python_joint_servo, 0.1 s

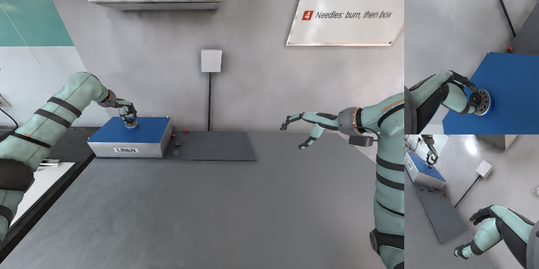R joints 46 44 17 117 107 -120 51, 514 -269 188, 20 26 -94, 86 41 30, 62, tips 13 2 105, 18 77 105, 3 77 105. L joints 76 57 -30 66 95 -92 30, 679 330 141, 0 0 -100, -97 25 0, 9, tips 4 -24 105, 20 -53 105, 5 -37 59. Torso joints 202. Base. Head 1 27. Camera 179 2 446, 79 2 -61, 2 -100 0
right.servo_j([0.806, 0.771, 0.291, 2.036, 1.866, -2.099, 0.898])
right.gripper.move(0.062)
right.move_thumb(0.013, 0.002, 0.105)
right.move_index(0.018, 0.077, 0.105)
right.move_middle(0.003, 0.077, 0.105)
left.servo_j([1.320, 0.990, -0.525, 1.148, 1.657, -1.606, 0.518])
left.gripper.move(0.009)
left.move_thumb(0.004, -0.024, 0.105)
left.move_index(0.020, -0.053, 0.105)
left.move_middle(0.005, -0.037, 0.059)
torso.move(0.202)
base.move(0.000, 0.000, 0.000)
head.move(0.025, 0.473)

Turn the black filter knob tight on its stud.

right.servo_j([0.806, 0.771, 0.291, 2.034, 1.865, -2.099, 0.897])
right.move_middle(0.004, 0.077, 0.105)
left.servo_j([1.321, 0.987, -0.525, 1.145, 1.656, -1.604, 0.515])
left.gripper.move(0.000)
left.move_thumb(0.005, -0.038, 0.103)
left.move_index(0.021, -0.042, 0.102)
left.move_middle(0.005, -0.037, 0.058)
head.move(0.027, 0.474)
